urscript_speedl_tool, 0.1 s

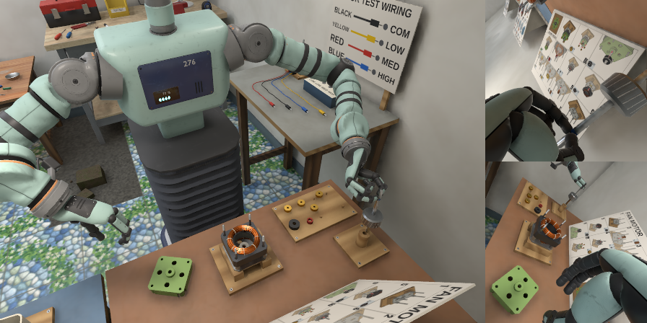R -270 462 325, 0 100 0, 100 0 -7, 30, tips 13 18 104, 20 61 105, 5 61 105. L 267 479 413, 57 14 -81, 82 0 58, 0, tips 16 -30 90, 16 -45 92, 5 -37 55. Base. Camera 664, -3 66 75, 100 5 0

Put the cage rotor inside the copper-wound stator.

speedl(in_tool([0.000, 0.000, 0.000, 0.00, 0.00, 0.00]), a=5) # right
rq_move(158) # right
set_thumb([0.000, 0.000, 0.000]) # right
set_index([0.000, 0.000, 0.000]) # right
set_middle([0.000, 0.000, 0.000]) # right
speedl(in_tool([0.000, 0.000, 0.000, 0.00, 0.00, 0.00]), a=5) # left
rq_move(255) # left
set_thumb([0.010, -0.012, -0.011]) # left
set_index([0.009, 0.007, -0.013]) # left
set_middle([0.000, 0.002, -0.024]) # left
set_base([0.000, 0.000, 0.00])
